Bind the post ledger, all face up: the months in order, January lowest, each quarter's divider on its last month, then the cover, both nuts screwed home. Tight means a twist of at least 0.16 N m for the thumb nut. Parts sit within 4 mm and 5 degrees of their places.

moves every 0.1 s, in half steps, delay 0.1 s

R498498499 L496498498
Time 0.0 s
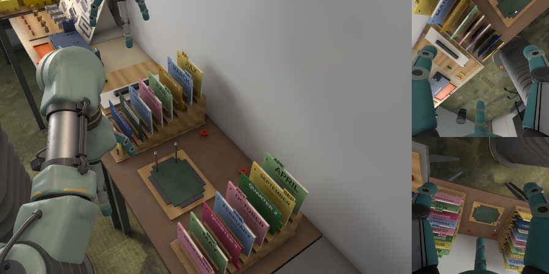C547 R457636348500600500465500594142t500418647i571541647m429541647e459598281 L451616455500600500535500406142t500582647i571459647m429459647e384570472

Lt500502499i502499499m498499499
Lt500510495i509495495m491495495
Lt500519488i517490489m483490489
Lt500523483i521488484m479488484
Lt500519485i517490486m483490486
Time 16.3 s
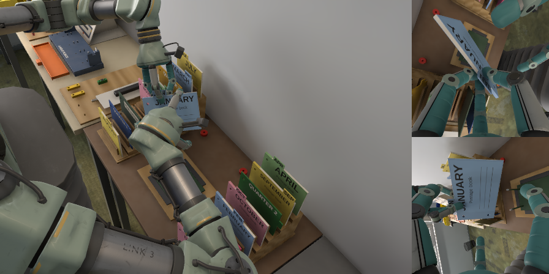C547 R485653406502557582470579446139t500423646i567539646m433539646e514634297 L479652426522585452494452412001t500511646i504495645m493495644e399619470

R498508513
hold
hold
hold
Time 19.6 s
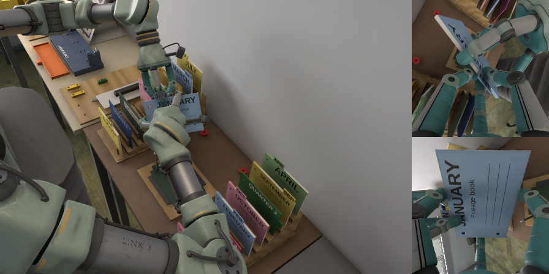C547 R485661418495553584469580448119t500436647i558537646m440536646e511639303 L480653425526582449500447415002t500512646i504495646m493495644e397621469

R498502495 Lt500503499i503499499m497499499
R500502496 L498500495t500508499i511495500m493497500
R502504492 L498500495t500509500i515494500m492496501
R504510488499502502500 Lt500505501i512496501
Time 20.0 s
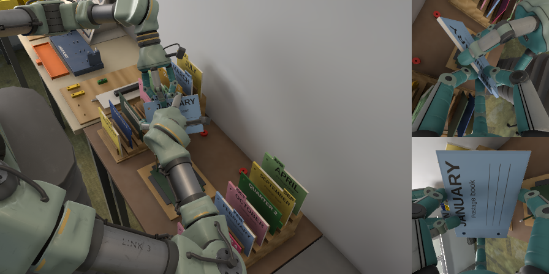C547 R485661418495553584469580448119t500436647i558537646m440537646e511639302 L480653425526582449500447415011t500517646i508492645m489493644e398621469

R506516479493510505500 L497494501i506499501m495498502
R508524470484520510500 L495486506
R512524466472534515500 L488474514m498499501
R513526464462544522500 L479464523504502500500
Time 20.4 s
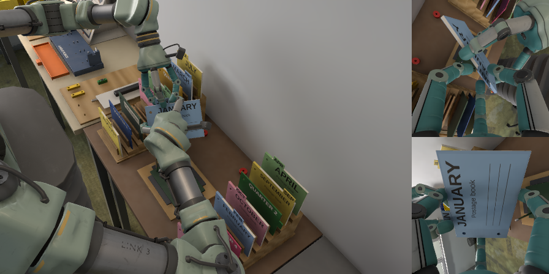C547 R486664415496555583466577447119t500436647i558537646m440537646e510640300 L480653425526582449500447415027t500522647i519489646m482490646e397621469

R514524467456552525500 L464464536509508500500
R517524466453556528500 L448468546517518502500
R517524466451558527500 L429484554525528504500e468466520
R518526464450558529500 L416494557531534504500
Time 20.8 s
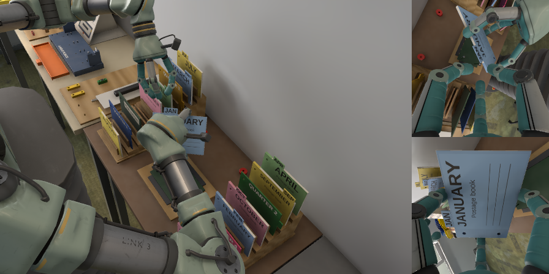C547 R488668410506569572447563444119t500437647i558537646m440537646e510640305 L477649428525583450499449414028t500522647i519489646m481489647e394616472

R518524464450558529500 L412504557535540506500
R520526463450558529500 L412506555539542506500
R520526463450558529500 L422510544539542506500
R521528466450558529500 L433512536541542507500
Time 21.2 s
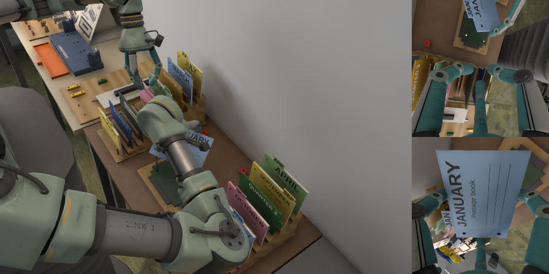C547 R491673405512586549422539450119t500436647i558537646m440537646e512635314 L465648438516591461484463408028t500522647i519489646m481489647e388611475

R518532469451556527500 L445514526539542506500
R515538474454552524500 L453516519539542506500
R511548483461544521500 L457516514538542505500e502496501
R504556491469538518500 L461514512538538505500e505502498
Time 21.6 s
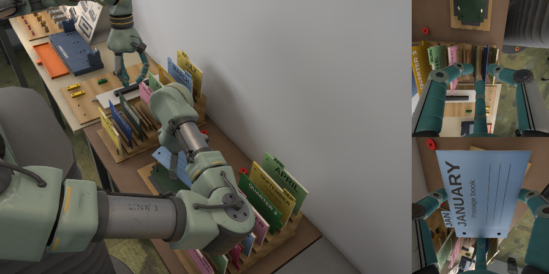C547 R494679399509597522406515469119t500436647i558537646m440537646e514628322 L454651444506597478464482408028t500522647i519489646m481489647e384607477

R501554498478528513500 L467512508531532504500e505502498
R498544499484520510500 L475508505522524504500
R498526499 L486504502514514503500
hold
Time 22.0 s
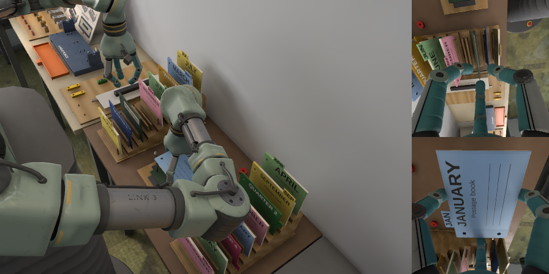C547 R495687398502600504401502487119t500436647i558537646m440537646e512629328 L448653447501600496447497415028t500522647i519489646m481489647e384607477

hold
R499500497
hold
hold
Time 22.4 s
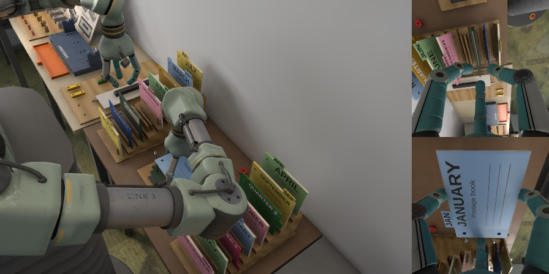C547 R495690398500600501400500490119t500436647i558537646m440537646e512629328 L447654448500600500443500418028t500522647i519489646m481489647e384607477

hold
hold
R499496497 L498496495
R500494496
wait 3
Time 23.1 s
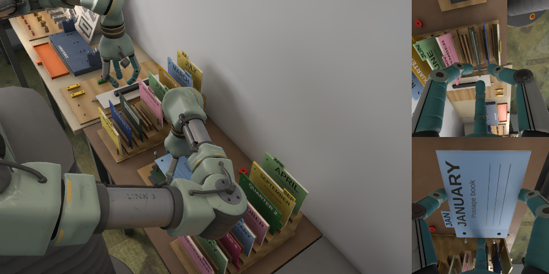C547 R495690397500600501400500490119t500436647i558537646m440537646e512629328 L447654447500600500443500418028t500522647i519489646m481489647e384607477

hold
R493498510 Lt500508500i507496500m493496500
R485498522 Lt500517500i514492500m486492500
R474496539e478508545 Lt500524500i520488500m480488500
R471496546 Lt500526500i523486500m477486500
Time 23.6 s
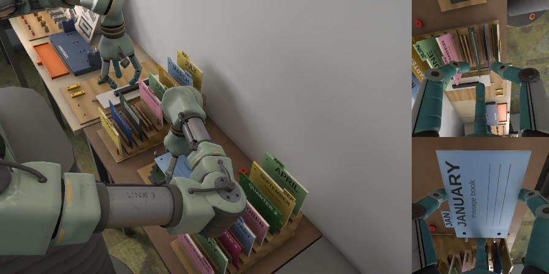C547 R494690399500600501400500490119t500436647i558537646m440537646e511629329 L447654447500600500443500418048t500533647i527484647m473484647e384607477

R471496546 Lt500526500i524486500m476486500
R476498535 Lt500526500i525486500m475486500
R484498523 Lt500528499i525486499m475486499
R489500513 Li521488497m479488497
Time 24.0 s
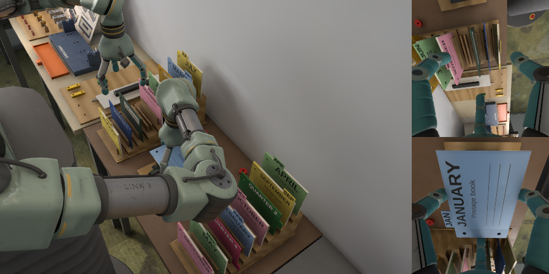C547 R490690406500600501400500490119t500436647i558537646m440537646e508630337 L447654448500600500443500418116t500567648i557467648m443467648e384607477

R496502504 Lt500512498
Lt500507498
R499504497
R499502497 Lt500502499
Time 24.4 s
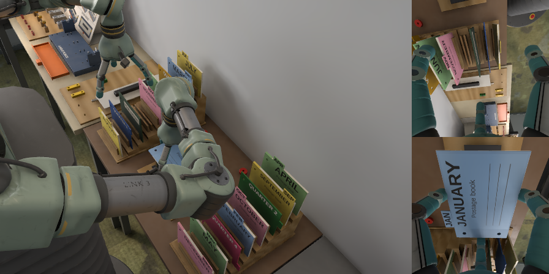C547 R489690407500600501400500490119t500436647i558537646m440537646e507630338 L447654447500600500443500418142t500585645i573458645m427458645e384607477

R499504497
R499502497 Lt500499500
hold
hold
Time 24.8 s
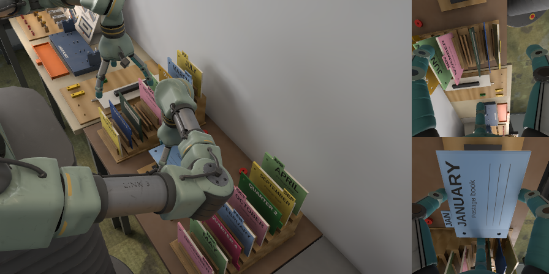C547 R489691407500600501400500490119t500436647i558537646m440537646e506631338 L447654447500600500443500418142t500585645i573458645m427458645e384607477

R499498497
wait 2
R499510497
R499526497
R499548497
R499566497
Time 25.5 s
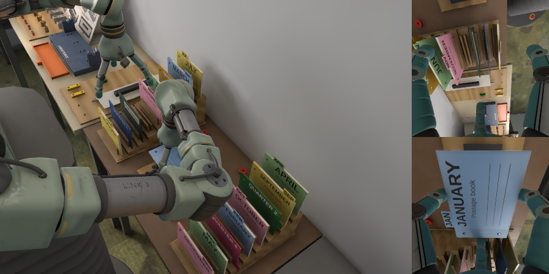C547 R489692407500600501400500490119t500436647i558537646m440537646e506632338 L447654447500600500443500418142t500585645i573458645m427458645e384607477

R500578496
R500582496
R500572496
R497558496
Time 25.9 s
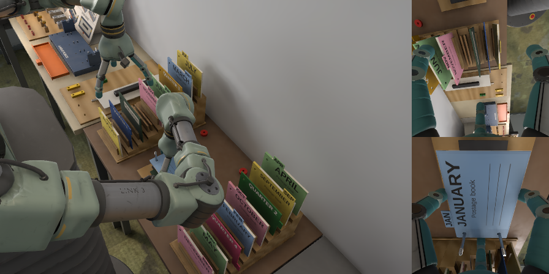C547 R489704407500600501400500490119t500436647i558537646m440537646e502638338 L447654447500600500443500418142t500585645i573458645m427458645e384607477

R499540497
R499524497
R499512497
hold
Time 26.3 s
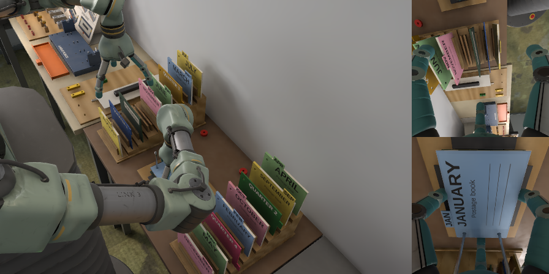C547 R489712407500600501400500490119t500436647i558537646m440537646e499642338 L447654447500600500443500418142t500585645i573458645m427458645e384607477

hold
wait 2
R499494497t500505500i497496501m500499500
Rt500501500i500500501m500500501
R499492497t500498500i501501500m499501500
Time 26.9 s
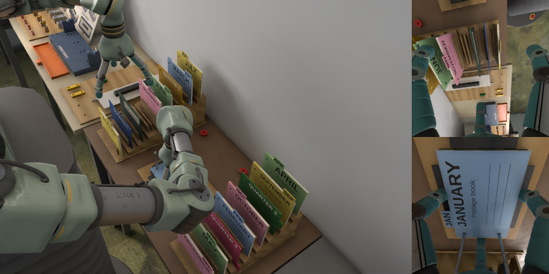C547 R489713407500600501400500490120t500436647i558537646m439537646e498643338 L447654447500600500443500418142t500585645i573458645m427458645e384607477

R500492496t500497500i502501500m498501500
R500486496t500496501i503501500m497502500
R500474496t500491500i507503500m493503500
R499444497t500491500i506501500m496501500
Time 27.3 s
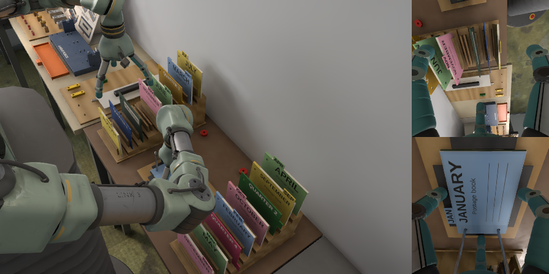C547 R489712407500600501400501490128t500432648i562539646m437539647e499643337 L447654447500600500443500418142t500585645i573458645m427458645e384607477

R499410497t500493499
R501380498t500496499i501498500m500499500
R499366497
R499378497
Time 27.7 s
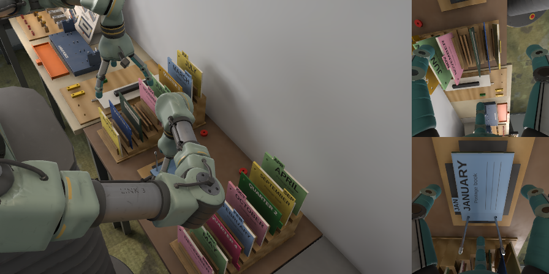C547 R489699407501600502400501490138t500423647i567540646m433539647e503637337 L447654447500600500443500418142t500585645i573458645m427458645e384607477

R499404497
R499440497
R499468497
hold
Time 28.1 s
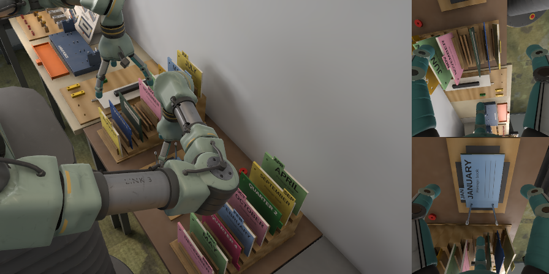C547 R489685407501600501400501490138t500423647i566539646m433539647e508627339 L447654447500600500443500418142t500585645i573458645m427458645e384607477

hold
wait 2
R504486491500502500500t500509500i492495500m507495500
R511474483500506500500t500513500i489493500m510494500e511492487
R523452467501512498500i489493500m510494500
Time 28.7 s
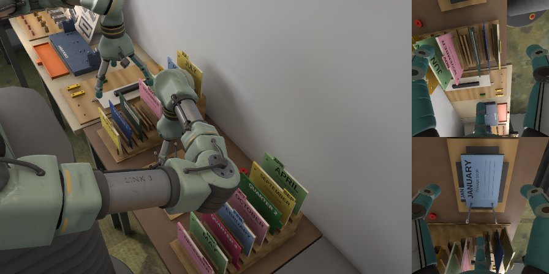C547 R489684407500600501400500490135t500425647i565538646m435538647e509626339 L447654447500600500443500418142t500585645i573458645m427458645e384607477

R532436453503516499500t500507500i489493500m510494500
R542418443504520497500t500504500i489493500m510494500
R547410436504522497500t500504500i489494500m510494500
R551412429503524499500t500505500i489494500m510494500
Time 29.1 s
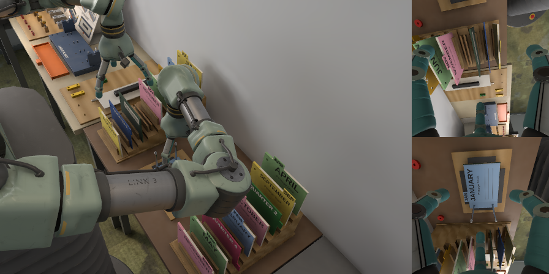C547 R493677402501600502400501497105t500437647i550529646m448530647e514621334 L447654447500600500443500418142t500585645i573458645m427458645e384607477

R555420425501526498500t500508500i489494500m510494500
R561434418501528498500t500509500i489494500m510494500
R566446412502530496500t500509500i490494500m510494500
R570456405504530497500t500509500i490494500m510494500e525470396
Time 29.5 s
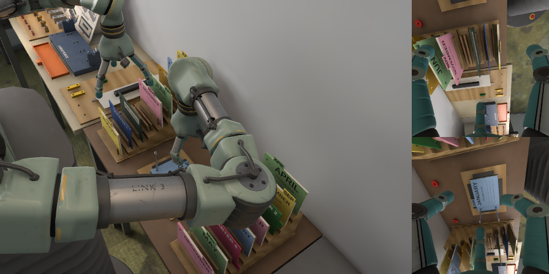C547 R501664392503600503401503511080t500446647i537522646m460523647e521610323 L447654447500600500443500418142t500585645i573458645m427458645e384607477

R572462404504530497500t500511500i490494500m511494500e519476394
R573468402504530497500t500512500i490494500m511494500e512482394
R572478404503530499500t500512500i490494500m511494500
R569496407501528498500t500512500i496498500m506496500
